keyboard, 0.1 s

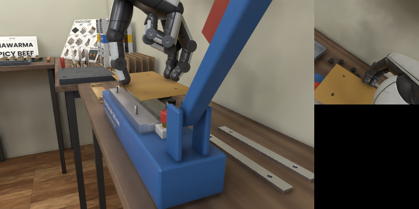R -15 82 456, 3 100 1, 94 -3 33, 74, tips 21 18 177, 34 111 178, 9 116 178, -15 61 79, -31 60 72. Base. Camera 205, 0 31 95, 100 0 0

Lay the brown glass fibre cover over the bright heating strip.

> a4 f2 s7 j1 x15
